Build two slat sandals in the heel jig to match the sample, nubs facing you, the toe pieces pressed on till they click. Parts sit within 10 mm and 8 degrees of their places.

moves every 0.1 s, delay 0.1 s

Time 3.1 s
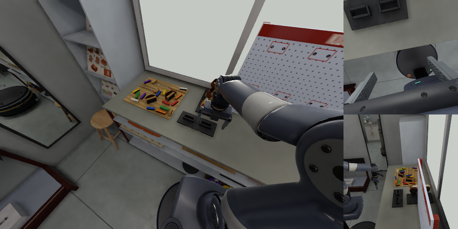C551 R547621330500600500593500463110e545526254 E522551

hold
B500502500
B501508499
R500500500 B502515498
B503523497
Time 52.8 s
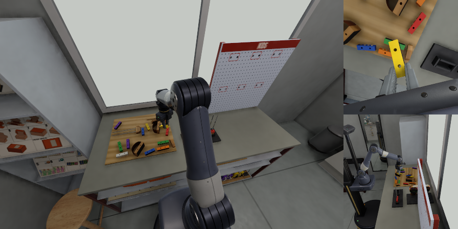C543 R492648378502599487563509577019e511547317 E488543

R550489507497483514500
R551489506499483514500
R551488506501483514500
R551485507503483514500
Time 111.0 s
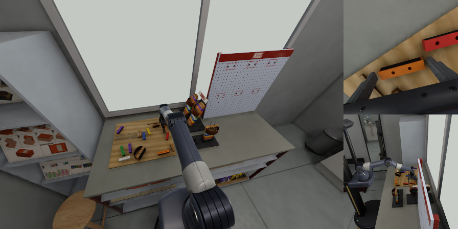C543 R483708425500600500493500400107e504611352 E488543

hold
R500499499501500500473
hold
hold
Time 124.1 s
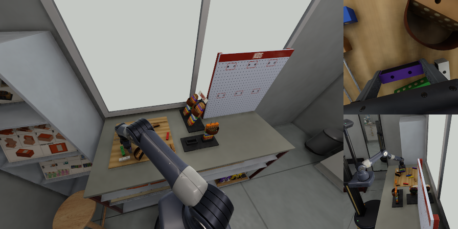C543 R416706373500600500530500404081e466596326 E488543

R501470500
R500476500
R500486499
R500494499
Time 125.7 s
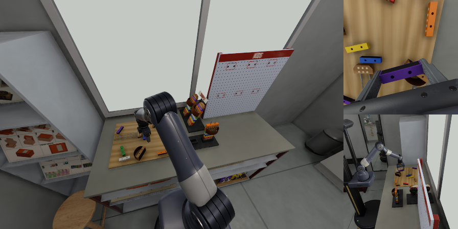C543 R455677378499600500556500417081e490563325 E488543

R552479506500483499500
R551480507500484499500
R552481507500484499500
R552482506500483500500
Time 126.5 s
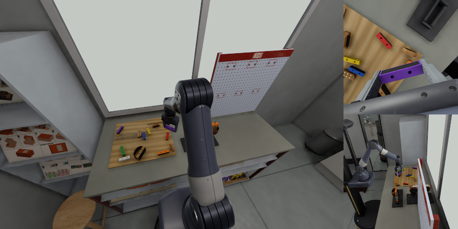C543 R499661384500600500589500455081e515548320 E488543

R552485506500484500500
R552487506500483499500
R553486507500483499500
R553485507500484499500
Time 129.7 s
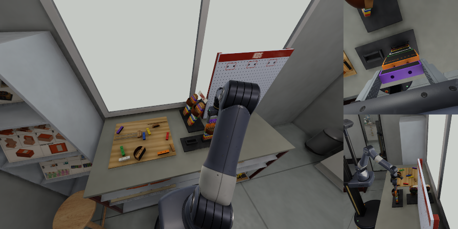C543 R574653393500600500598500520081e549552323 E488543

hold
hold
R499507500
R499515500
R500514499
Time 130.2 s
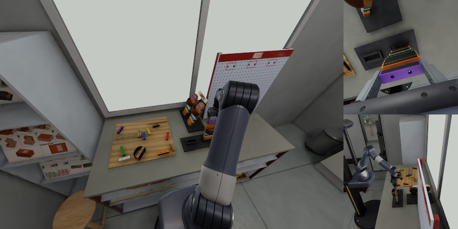C543 R574656393500600500598500520081e550554324 E488543

R500507499500500500514
R500502499500500500512
hold
hold
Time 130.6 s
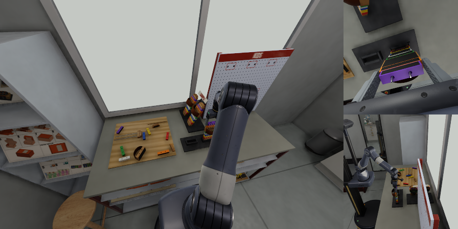C543 R574658393500600500598500520093e550554325 E488543

hold
hold
R500486498
R499471498
R496462499501503499500
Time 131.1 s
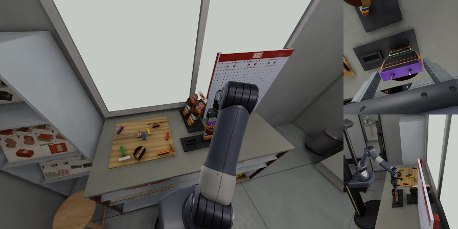C543 R574654392500600500598500520093e550553324 E488543

R490463499502508498495
R476478497503518498500
R462496493504527498500
R455511490503528499500
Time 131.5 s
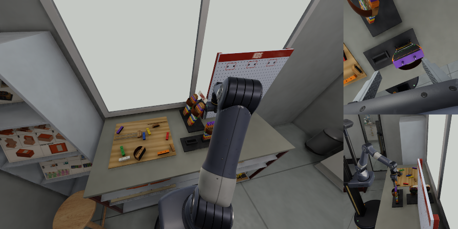C543 R566643392503600503600497500088e545547318 E488543

R453519488502525501500
R453524487501522503500
R453526486501520503500
R455528486500520503500
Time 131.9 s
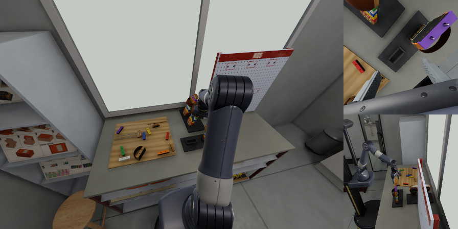C543 R546651387503600505593499464088e536544316 E488543

R459528488499519503500
R461531489499518502500
R462533488499518502500
R462534487499519502500
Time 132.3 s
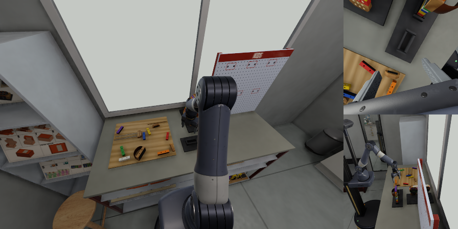C543 R527665382502600503579501439088e529546319 E488543

R462534487499519501500
R462536487499519501500
R465536489499520501500
R468536489499521501500
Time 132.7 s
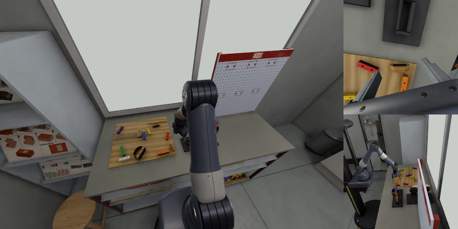C543 R511681377501600501558500419088e520553326 E488543

R472535490500519500500
R481532492500513500500
R491526496500506501500
R498515498
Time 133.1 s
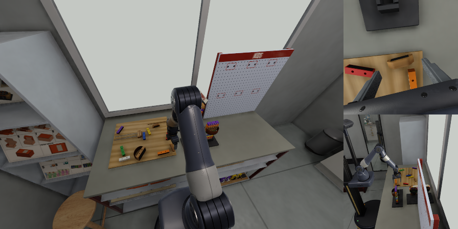C543 R500696373501600500537499407088e511562333 E488543

hold
R501499500
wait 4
R501499500
hold
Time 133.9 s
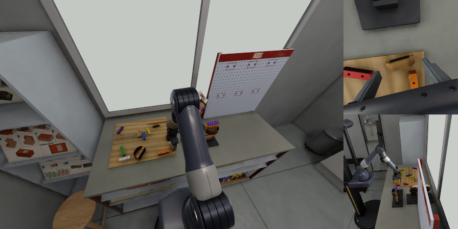C543 R500698373500600500537500407088e510565336 E488543

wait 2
R499511498500501500500
R498522498
R499525499
R501520500
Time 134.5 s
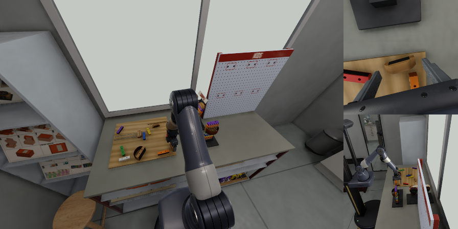C543 R500703373500600500536499407088e509568338 E488543

R502512499
hold
R501500499
R501500499501500500472
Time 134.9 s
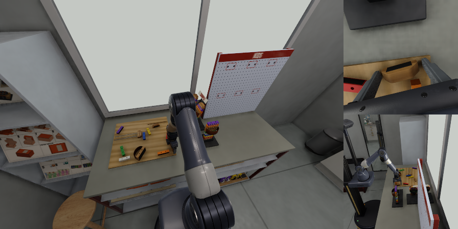C543 R500709373500600500536500407088e509573341 E488543

hold
hold
hold
hold
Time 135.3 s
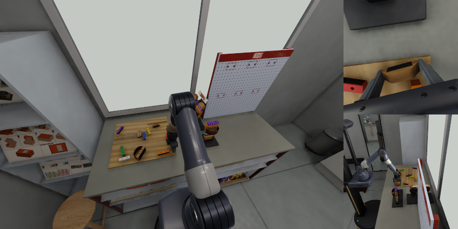C543 R500709373500600500536500407072e509573341 E488543

hold
R500498499
R500490500
R499481500
R500472499
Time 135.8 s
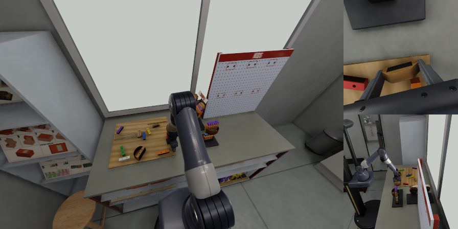C543 R500706373500600501536500407071e509572340 E488543

R501467499
R501469499
R500476498
R500487499
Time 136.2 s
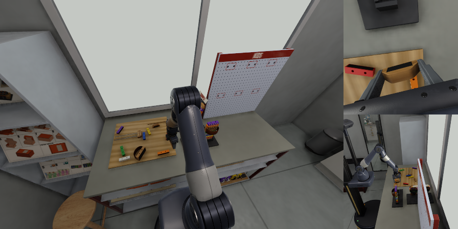C543 R500694373500600501536501407071e510562334 E488543

hold
hold
hold
R510488501500498500500
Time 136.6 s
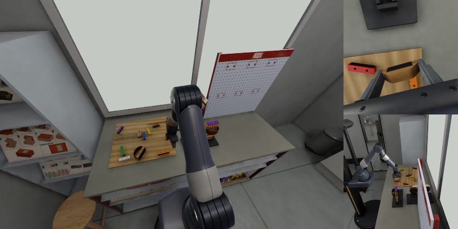C543 R499692373501600500536500407071e511560332 E488543

R521476504500495500500
R530467508500489501500
R535464511499482500500
R539463511499476500500
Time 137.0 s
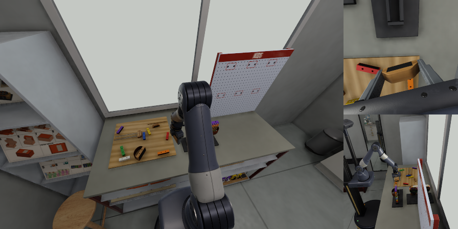C543 R509681376500600500547501412071e517555328 E488543

R540463509500473500500
R539466509500472500500
R539467510500471499500
R540468511500472499500
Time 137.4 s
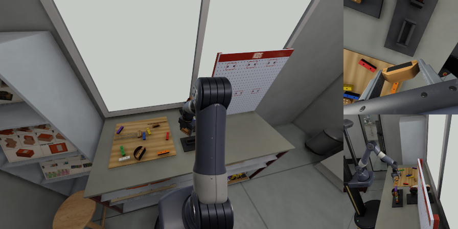C543 R526665381499600500579500438071e527548321 E488543

R541468511500472499500
R542469511500472500500
R544471512500472500500
R546474513500472500500
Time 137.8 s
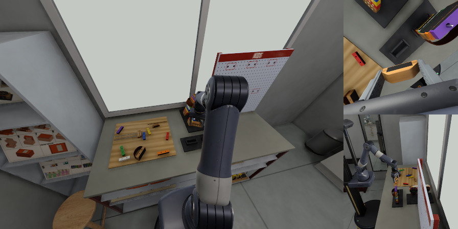C543 R544652386500600500597500477071e535545317 E488543

R547478512500473499500
R548482512500477499500
R547488511500482499500
R537501509500490500500
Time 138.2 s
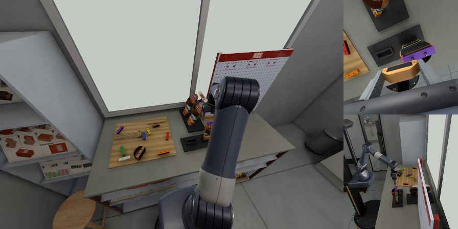C543 R565643391500600500599500514071e543546318 E488543

R524512505
R511511502
hold
hold
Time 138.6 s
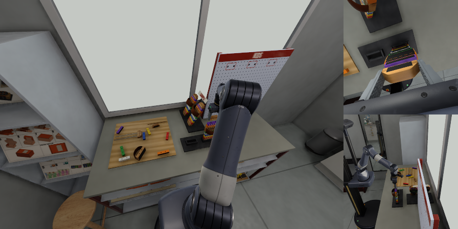C543 R574646393500600500598500519071e549551321 E488543

hold
R500499499500499500500
hold
R499501498
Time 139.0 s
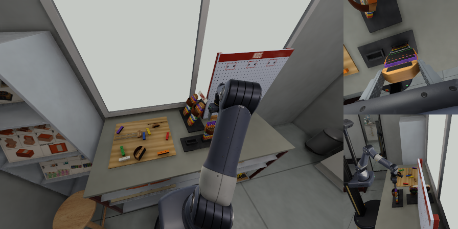C543 R574646393500600500598500520071e549551321 E488543

R498505494
R499506494
R500505497
R501506499
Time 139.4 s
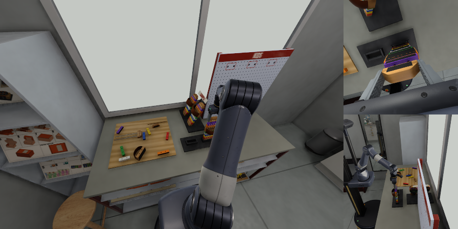C543 R574648392500600500598500520071e549550321 E488543

R500508499
R500507498
hold
R500500499
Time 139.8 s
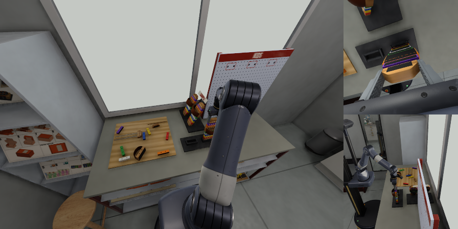C543 R574651392500600500598500520071e549551322 E488543

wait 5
R499499499
hold
hold
hold
R500502499
R500503499
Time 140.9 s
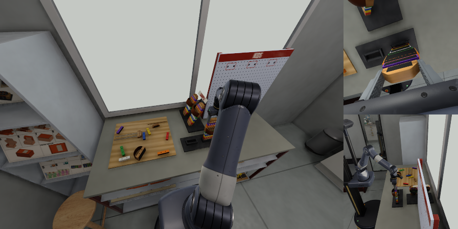C543 R574651392500600500598500520071e549551322 E488543

R499503499
R499502499
R500502499
R500503500
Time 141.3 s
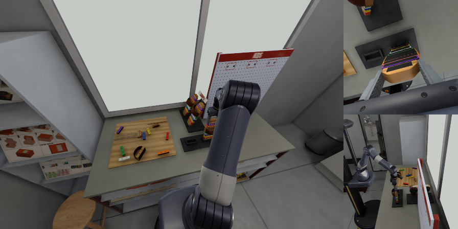C543 R573652392500600500598500520071e549552323 E488543

hold
hold
R499500498
R499498498
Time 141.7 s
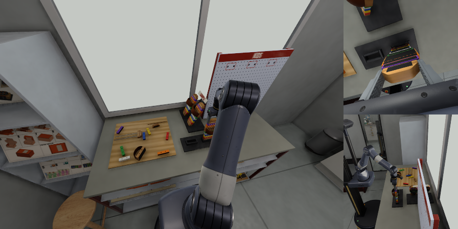C543 R574653392500600500598500520071e549552323 E488543

R499495499
R500493499
R500494499
hold
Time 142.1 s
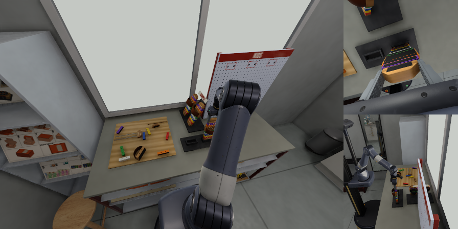C543 R573651392500600500598500520071e549551322 E488543

hold
R500501499
R499504499500500500514
R499503499500500500512
hold
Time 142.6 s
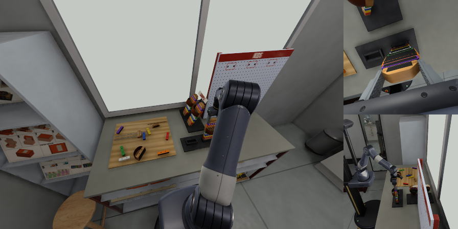C543 R573652392500600500598500520076e549552322 E488543

hold
hold
hold
R498485497
R494472495
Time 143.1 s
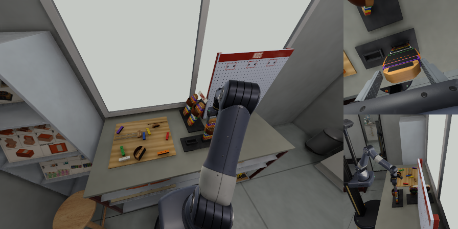C543 R573652391500600499598500520083e549552322 E488543

R480473490499503499500
R465482485498508496472
R454492484497515493500
R449500487496521490500
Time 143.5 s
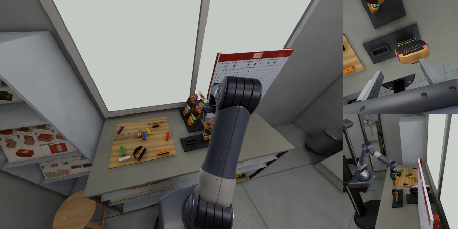C543 R562642387504600498599496511074e543546316 E488543

R451509495498524487500
R452516502500526485500
R454523506503527484500
R456528510506527483500
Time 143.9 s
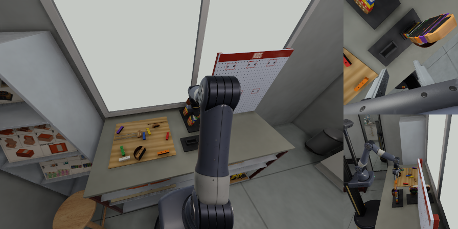C543 R541647386522597491594476475055e530545318 E488543

R461530515510525484500
R465531519513524484500
R467532522515522485500
R468534524517521486500
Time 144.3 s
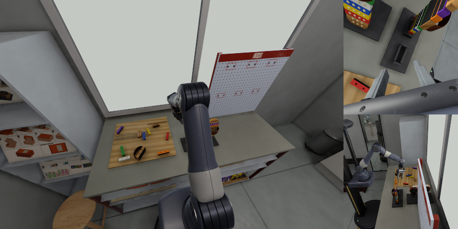C543 R524661394543590493569462439055e516556329 E488543

R472535526520520487500
R475537527523519488500
R476537529524517489500
R475538530525516491500
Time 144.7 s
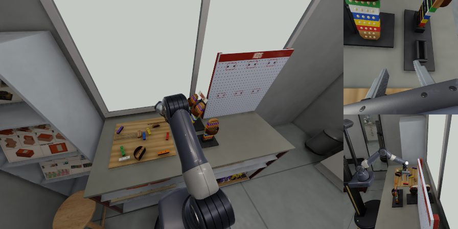C543 R512677405560580503540473412055e502575340 E488543

R476536528522512494500
R478535525517509496500
R483528521511505498500
R488522516505502499500
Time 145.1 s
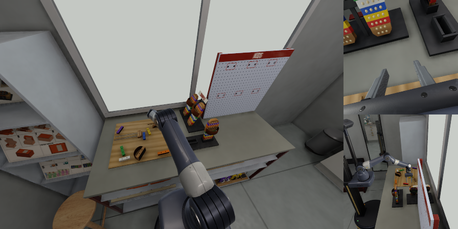C543 R501692417569571514523497403055e492599346 E488543

R494511509502500500500
hold
hold
hold
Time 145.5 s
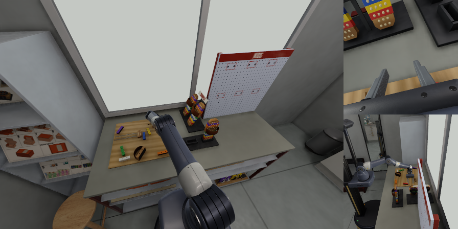C543 R498697421569571515522500402055e490611347 E488543

hold
hold
R502499500
hold
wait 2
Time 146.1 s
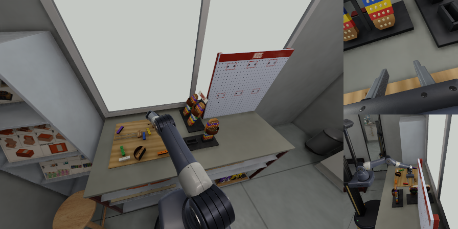C543 R499697421569571515522500402055e490611347 E488543

B500503500
B500510500
B500521500
B500533500
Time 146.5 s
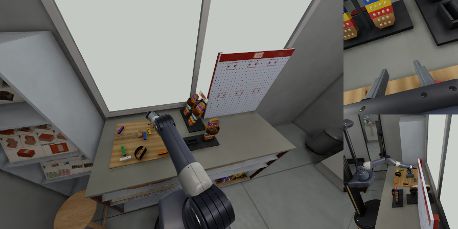C543 R498697421569571515522500402055e490611347 E488543

R499499499 B500543501
B500551501
B500557501
B499562500
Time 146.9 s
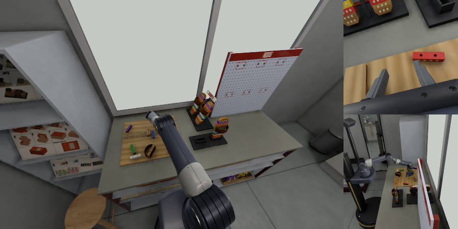C543 R499697421569571515522500402055e493611347 E488543

B499565501
B500565501
B500564501
B500560501
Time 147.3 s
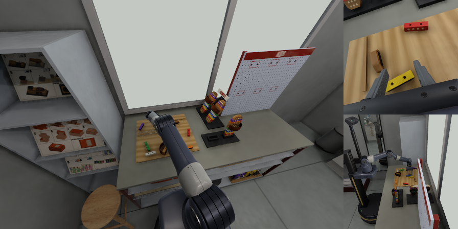C543 R499697421569571515522500402055e494611348 E488543

B500555501
B500548500
B500538500
B500528500
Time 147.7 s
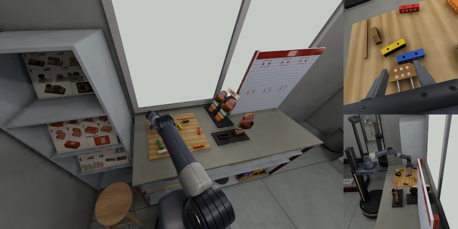C543 R499697421569571515522500402055e491611347 E488543

B500517500
hold
hold
R501501499 B500500500
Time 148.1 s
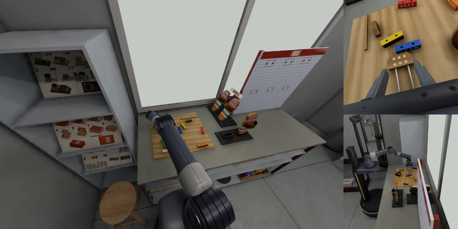C543 R499697421569571515522500402055e490611347 E488543

R498510500500499500500
R496520500501498500500
R499523499
R500520499500499501500
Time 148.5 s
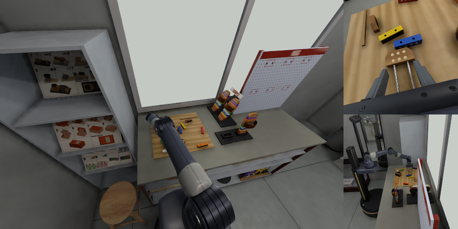C543 R498703421569571517524500403055e489615347 E488543

R500512499
hold
R501499499
R501499499500500500472
hold
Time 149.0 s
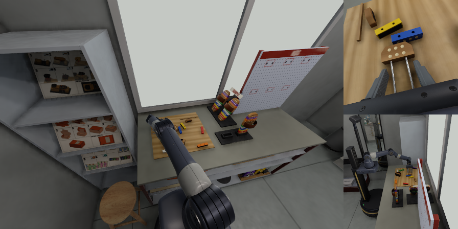C543 R498707421568571517524500403055e489619347 E488543

hold
hold
hold
hold
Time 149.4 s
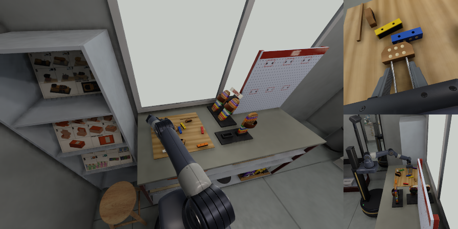C543 R498707421568571517524500403039e489619347 E488543

R501494500
R501485500
R501476500
R500470499
